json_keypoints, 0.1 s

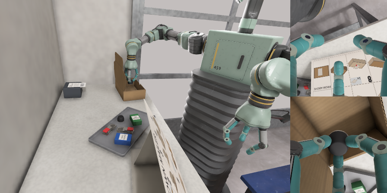R 222 -587 129, 0 1 -100, -20 98 1, 27, tips 0 -22 146, 18 10 146, -20 11 146. L 368 210 201, 0 0 -100, 35 94 0, 52, tips 0 34 147, 30 -17 147, -30 -17 147. Base. Camera 895 287 549, -62 -65 -44, -75 66 8
{"right": {"points": [221.9, -588.6, 248.6, 226.6, -610.6, 128.4, 217.0, -564.4, 128.8], "thumb": [0.0, -21.6, 145.7], "index": [18.0, 10.4, 145.7], "middle": [-19.8, 10.6, 145.7]}, "left": {"points": [367.6, 210.7, 321.5, 380.1, 244.0, 201.3, 355.0, 176.1, 201.7], "thumb": [0.0, 34.2, 146.9], "index": [29.7, -16.9, 146.9], "middle": [-29.6, -17.0, 147.0]}, "base": [0.0, 0.0, 0.000]}

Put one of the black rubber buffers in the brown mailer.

{"right": {"points": [220.7, -622.5, 230.9, 223.2, -638.5, 110.9, 217.2, -606.9, 110.9], "thumb": [0.0, -14.1, 143.4], "index": [10.7, 6.2, 142.5], "middle": [-10.6, 4.6, 141.6]}, "left": {"points": [367.3, 210.9, 321.5, 380.0, 244.4, 201.3, 354.6, 176.0, 201.7], "thumb": [0.0, 34.1, 146.8], "index": [29.8, -17.0, 146.9], "middle": [-29.6, -17.1, 146.9]}, "base": [0.1, 0.1, 0.000]}
